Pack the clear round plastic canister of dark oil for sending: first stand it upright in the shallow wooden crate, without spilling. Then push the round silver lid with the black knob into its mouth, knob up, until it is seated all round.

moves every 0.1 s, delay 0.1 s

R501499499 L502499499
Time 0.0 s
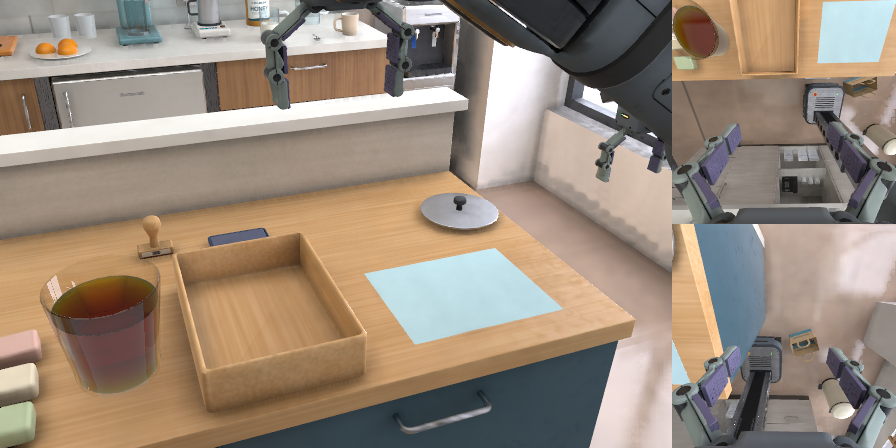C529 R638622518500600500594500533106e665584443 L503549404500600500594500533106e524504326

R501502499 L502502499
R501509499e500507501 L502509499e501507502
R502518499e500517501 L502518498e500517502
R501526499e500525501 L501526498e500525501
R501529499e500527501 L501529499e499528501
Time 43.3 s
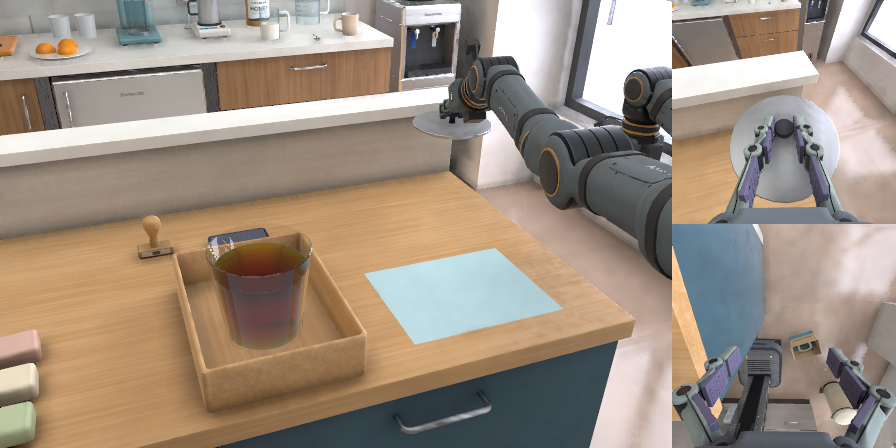C529 R638637518500600500594500533106e665599443 L561602550490553584599500512024e576575420

hold
L500497494
L499498493
L497498490501499500500
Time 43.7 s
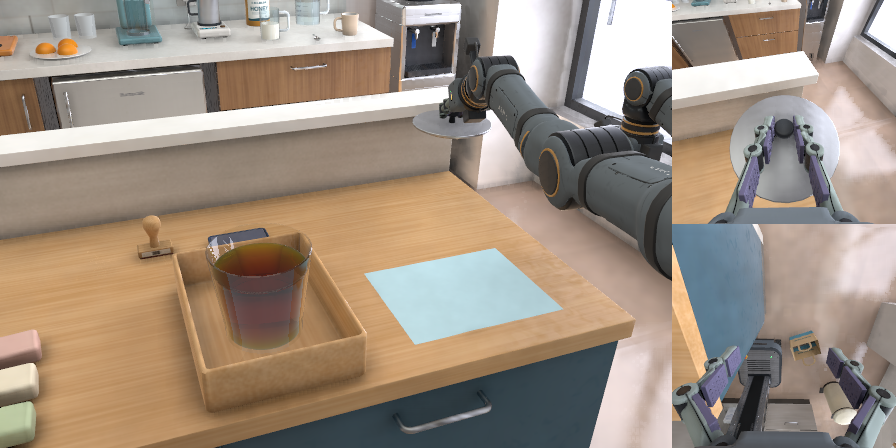C529 R638637518500600500594500533106e665599443 L560601550490553584599500512024e576575420

L494497488501498500500
L492496485501497500500
L489495482500496500500
L487494479500495500500
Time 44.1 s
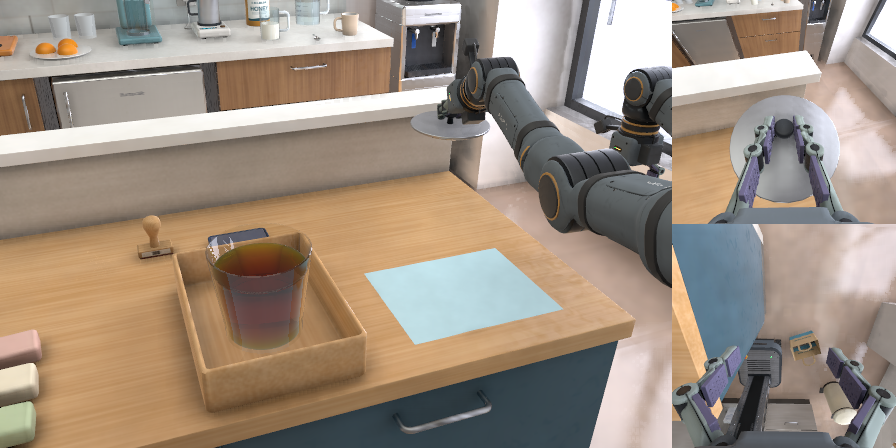C529 R638637518500600500594500533106e665599443 L559601547489552585599500513024e577583418

L484492477500495500500
L482491474500494500500
L479491471500493501500
L478492469500493500500
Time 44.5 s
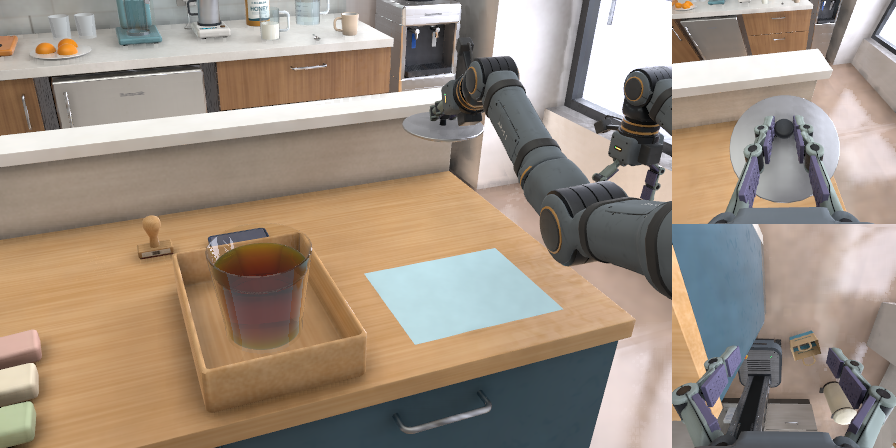C529 R638637518500600500594500533106e665599443 L554599540484552584598500519024e578592414

L476492467500492500500
L475491463500491500500
L473491460500491500500
L471492459500490500500
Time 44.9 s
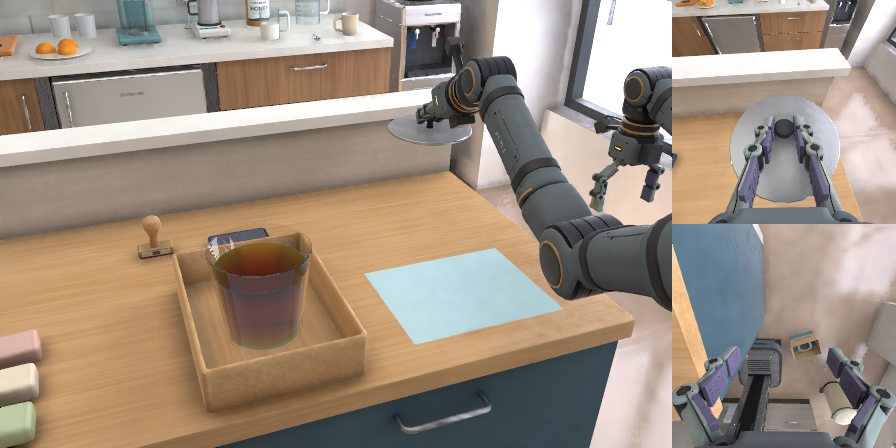C529 R638637518500600500594500533106e665599443 L546596528476552582596500528024e577600410

L470493459500490500500
L469495458500488500500
L469496457500488501500
L468496455500487500500
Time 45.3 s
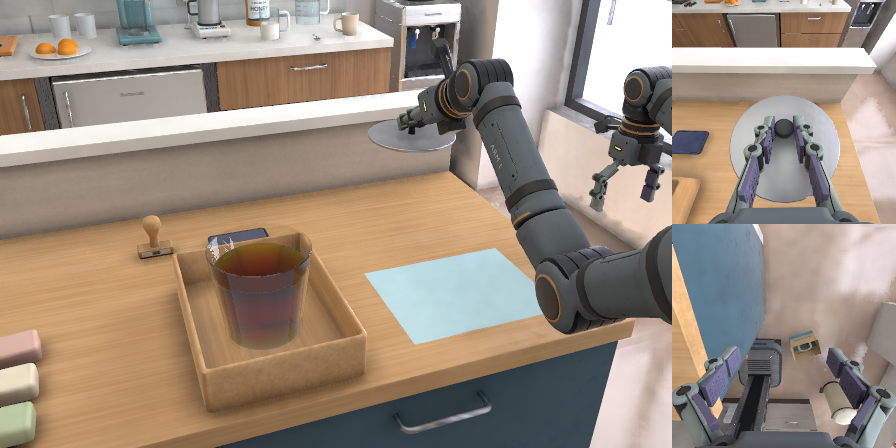C529 R638637518500600500594500533106e665599443 L535594514467552579592499539024e575608403

L467495454499486500500
L466494454499486500500
L466494455500486500500
L466496455500486500500
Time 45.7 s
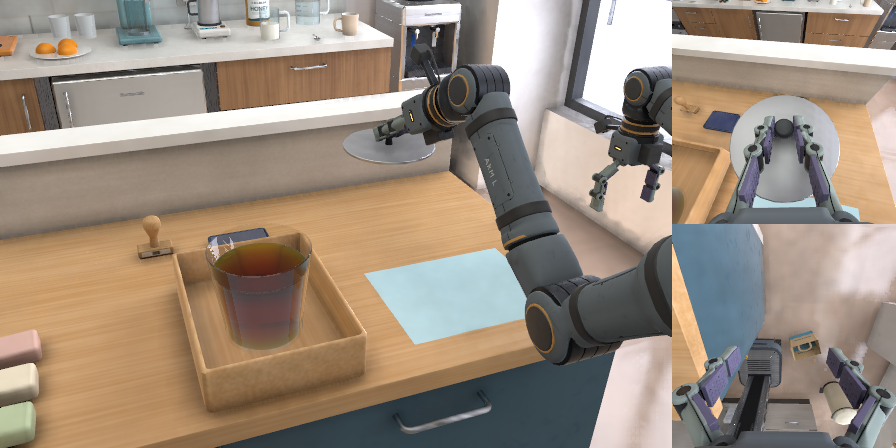C529 R638637518500600500594500533106e665599443 L524593498455552572585500553024e571614397

L465498455500486500500
L465499455500486501500
L465499455500486501500
L467499456499485500500
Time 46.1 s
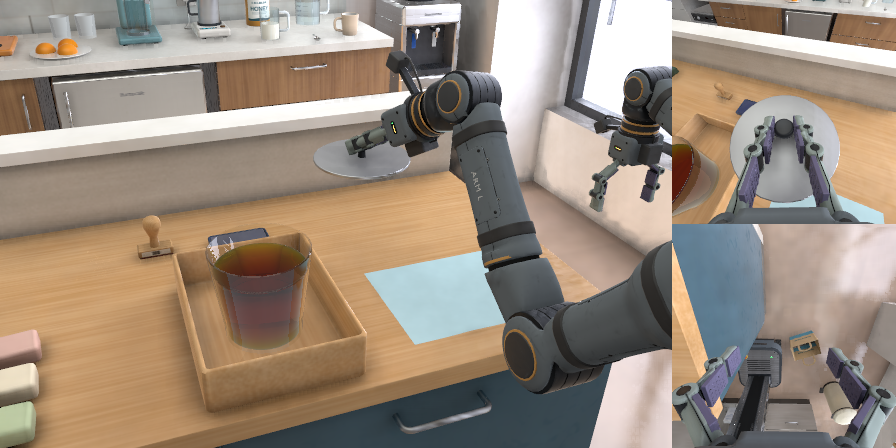C529 R638637518500600500594500533106e665599443 L514592485445552566577499564024e563618389

L468498457499485500500
L468499458500485500500
L468499458500486500500
L468501459500486500500
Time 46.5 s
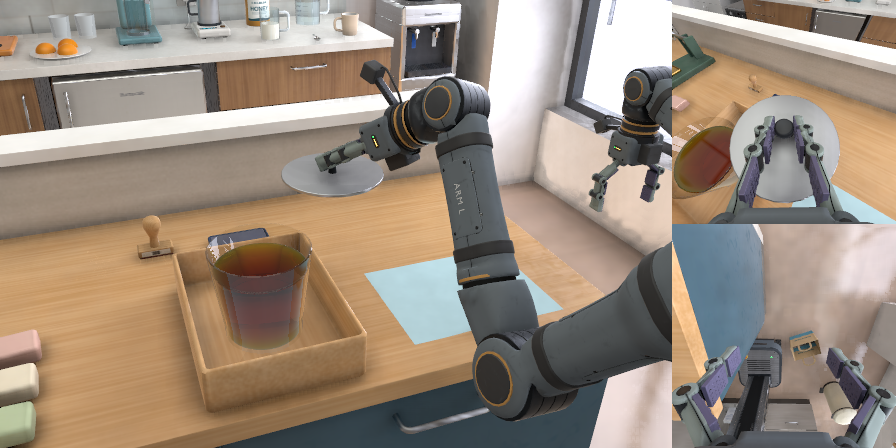C529 R638637518500600500594500533106e665599443 L501592468434552554563500578024e553619380

L469500460500487500500
L472501463500488500500
L476500467500488500500
L479500470499489501500
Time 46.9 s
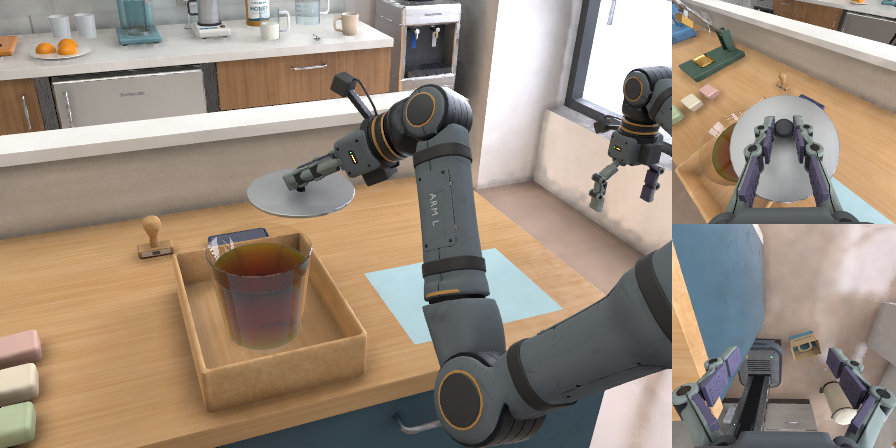C529 R638637518500600500594500533106e665599443 L490593454427552543550499586024e541617369

L481500473499490501500
L484501477500491500500
L486503480500493500500
L489508484500494500500
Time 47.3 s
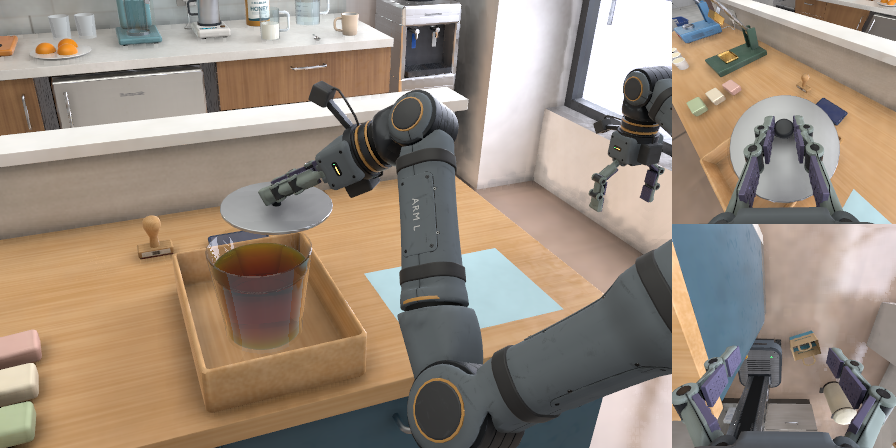C529 R638637518500600500594500533106e665599443 L483594445422552533539500592024e534613361

L492511486500495500500
R502499499 L495512489500496500500
L497511491
L498507493
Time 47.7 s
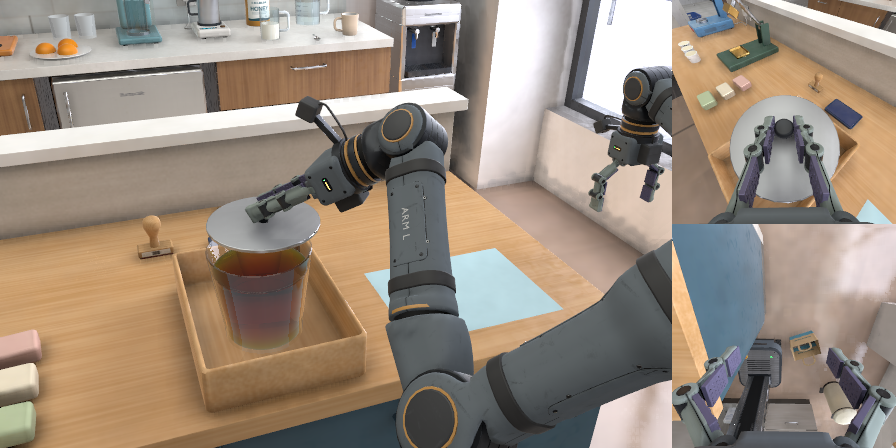C529 R638637518500600500594500533106e665599443 L479598440420552528533500594024e531612356

L499504495500499500500
hold
hold
hold
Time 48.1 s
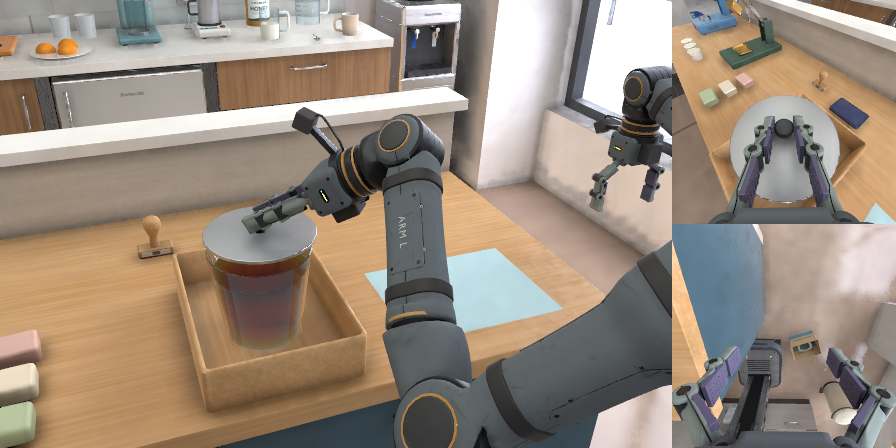C529 R638637518500600500594500533106e665599443 L478600439419553527532500595024e530611353

hold
hold
hold
L503499500
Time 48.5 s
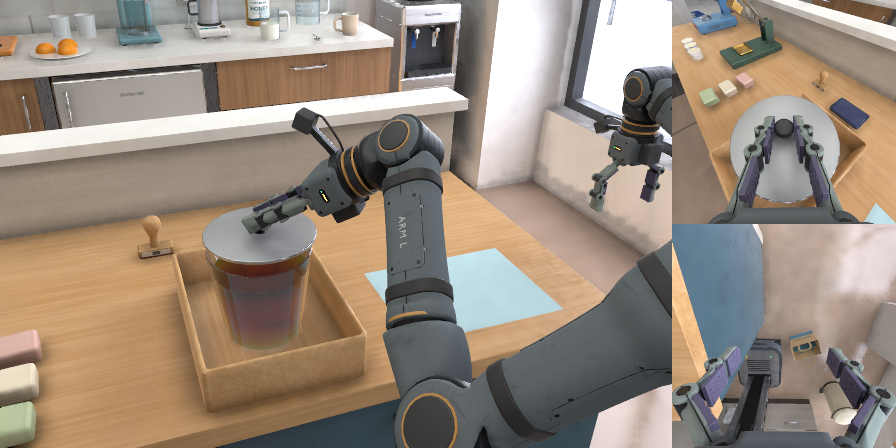C529 R638637518500600500594500533106e665599443 L478600439419553527532500595024e530611353

L503499501
hold
hold
hold
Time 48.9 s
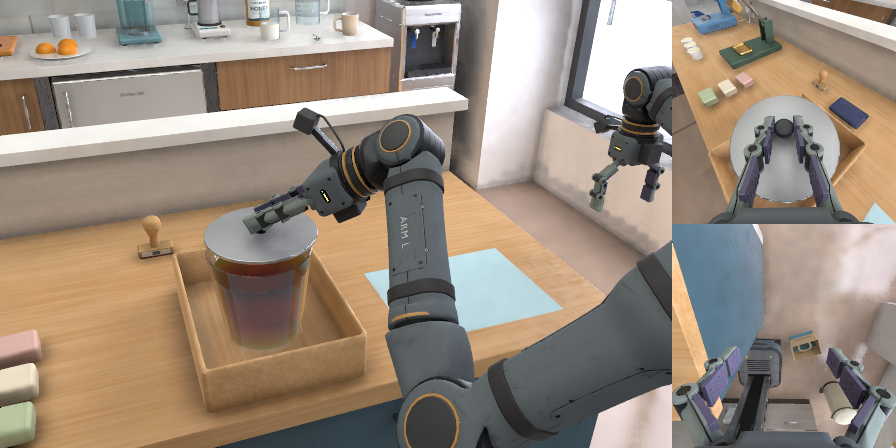C529 R638637518500600500594500533106e665599443 L478601439419553527532500595024e531612354

hold
hold
L500500499
L500502499
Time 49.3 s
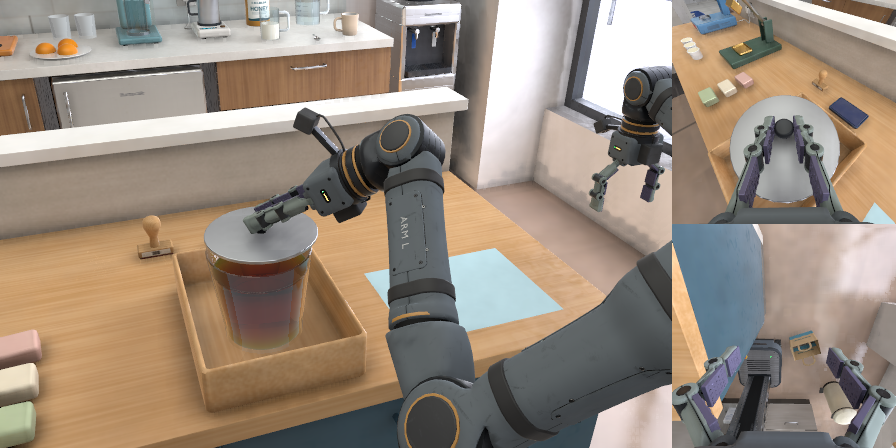C529 R638637518500600500594500533106e665599443 L478601439419553527532500595024e531612354

L500504499
L500505499
L500505499
L500504498
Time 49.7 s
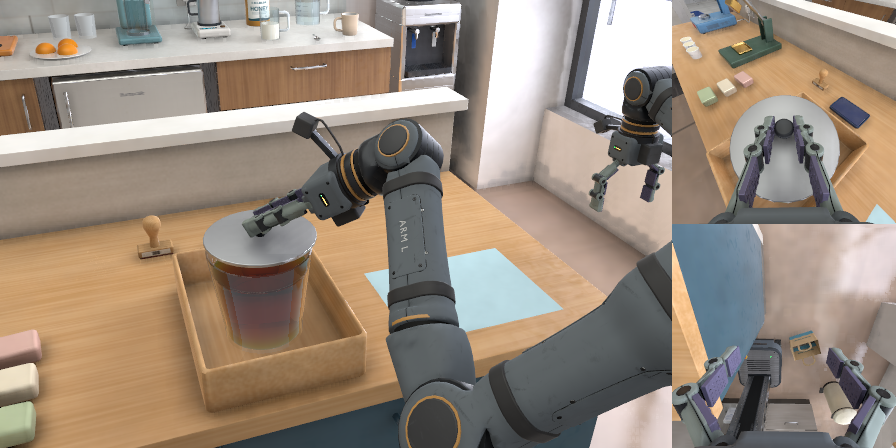C529 R638637518500600500594500533106e665599443 L478602439419553527532500595024e532612353

hold
hold
L502499499
hold
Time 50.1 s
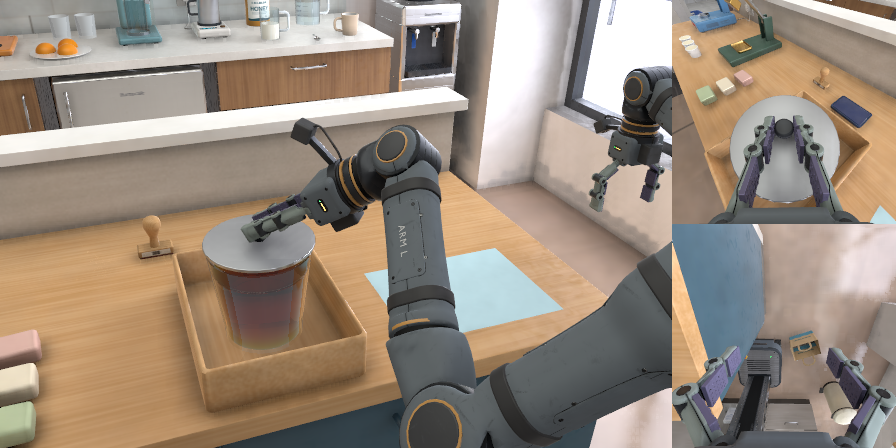C529 R638637518500600500594500533106e665599443 L477604439419553527532500595024e532613353

hold
L501498499
hold
L500498499
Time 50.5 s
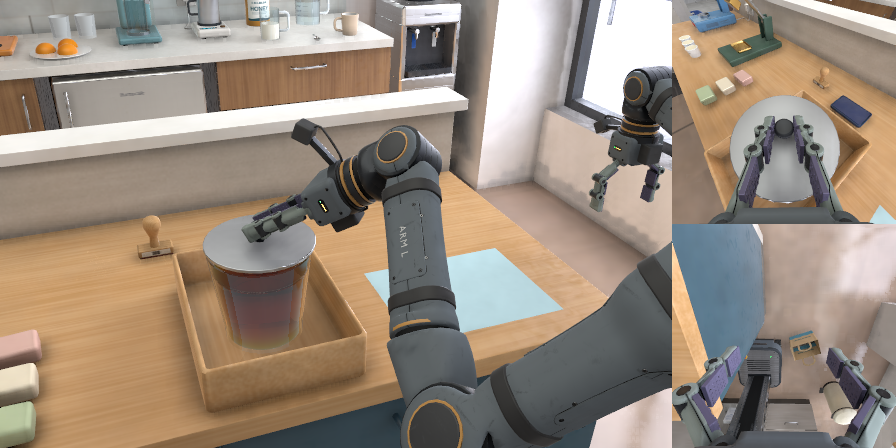C529 R638637518500600500594500533106e665599443 L478604439419553527532500595024e532613353

L499498499
L499499500
hold
L501501499
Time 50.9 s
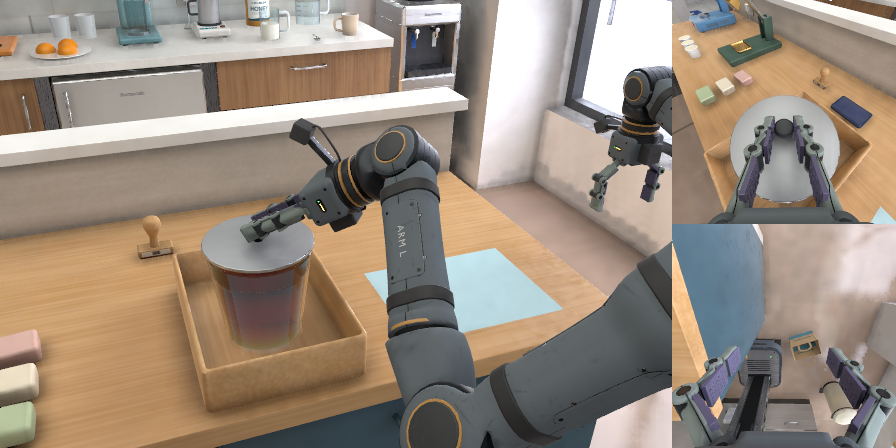C529 R638637518500600500594500533106e665599443 L477604439419553527532500595024e532613353

L501502498
L501502498
L501502497
L501502498
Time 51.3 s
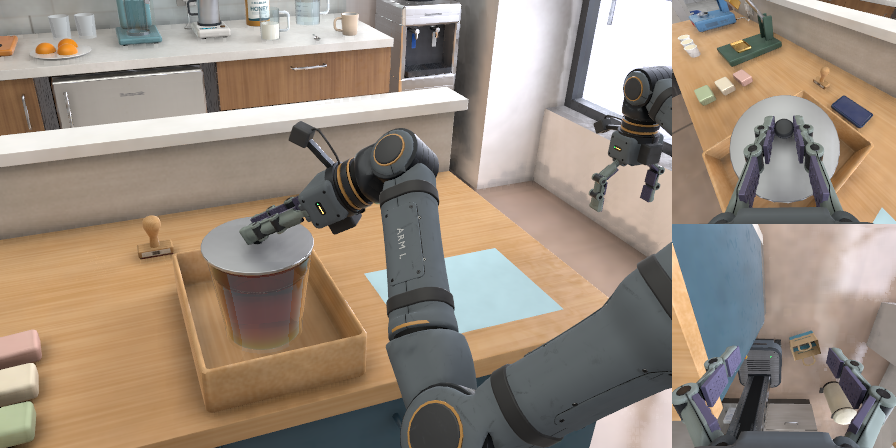C529 R638637518500600500594500533106e665599443 L477605440419552527532500595024e532613352

L502502498
L502501499
hold
L501500499
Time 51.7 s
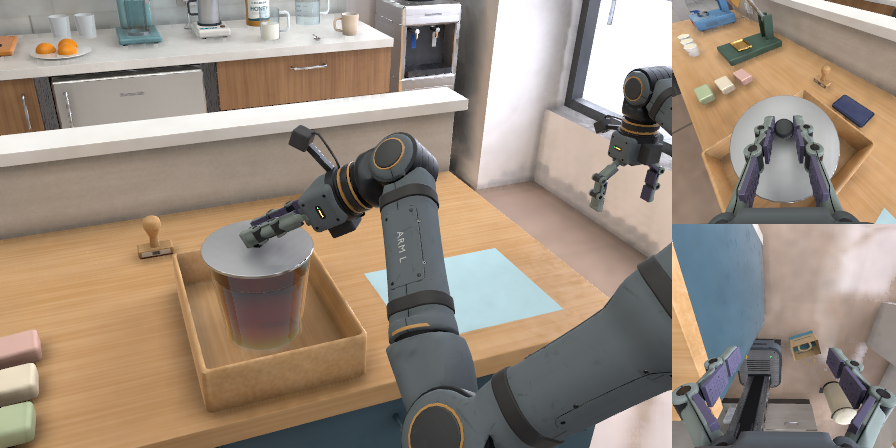C529 R638637518500600500594500533106e665599443 L477606439419552527532500595024e532613352

hold
hold
L500501499
hold
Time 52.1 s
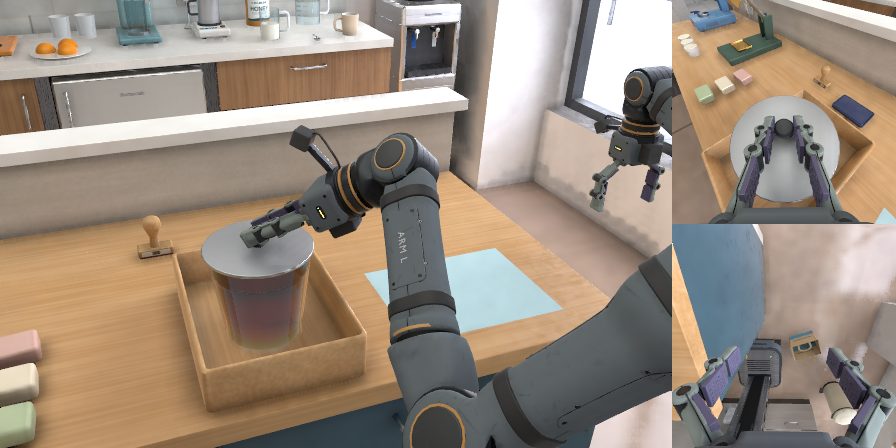C529 R638637518500600500594500533106e665599443 L477606439419552527532500595024e532613352

L499502499
L499503500
L500505500
L500506500
